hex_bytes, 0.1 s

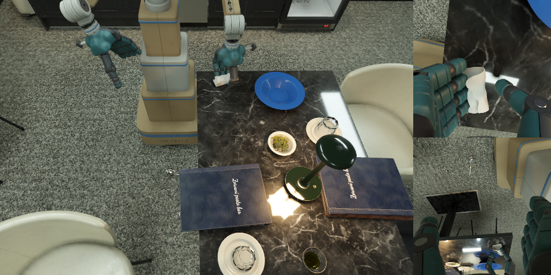R -338 749 799, 37 93 -4, 11 0 99, 156, tips 0 -96 181, 43 93 184, 14 93 184, -14 93 184, -43 93 184. L 122 850 847, 1 100 -4, 30 -5 -95, 49, tips 0 37 180, 43 -37 183, 14 -37 183, -14 -37 183, -43 -37 183. Camera 1630, 2 86 51, 100 -2 0

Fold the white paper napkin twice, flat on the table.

8008008008008008000008008008008008008008008008008008008008008008007A37F48008217FF7FFAC3800812801800800800800800800800800800800800800
